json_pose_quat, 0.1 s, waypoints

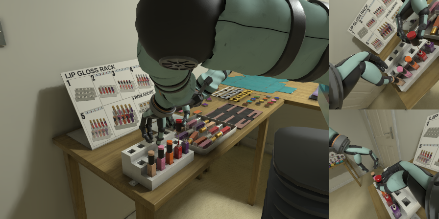R 457 14 148, -33 81 -48, 93 37 -1, 13, tips 14 26 105, 18 52 106, 4 52 105. L 489 121 143, -1 0 -100, -91 42 1, 23, tips 12 -22 104, 17 -57 105, 3 -57 105. Base. Camera 224 652 466, 37 -85 -37, -92 -40 0
{"right": {"position": [0.457, 0.014, 0.148], "rotation": [0.426, -0.484, -0.711, -0.281], "gripper": 0.013, "thumb": [0.014, 0.026, 0.105], "index": [0.018, 0.052, 0.106], "middle": [0.004, 0.052, 0.105]}, "left": {"position": [0.489, 0.121, 0.143], "rotation": [0.002, 0.537, -0.844, -0.003], "gripper": 0.023, "thumb": [0.012, -0.022, 0.104], "index": [0.017, -0.057, 0.105], "middle": [0.003, -0.057, 0.105]}, "base": [0.000, 0.000, 0.000]}

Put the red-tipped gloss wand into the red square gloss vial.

{"right": {"position": [0.457, 0.015, 0.147], "gripper": 0.000, "thumb": [0.015, 0.035, 0.103], "index": [0.017, 0.046, 0.104], "middle": [0.004, 0.050, 0.105]}, "left": {"rotation": [0.002, 0.535, -0.845, -0.002], "gripper": 0.024, "middle": [0.004, -0.058, 0.105]}, "base": [0.000, 0.001, 0.000]}
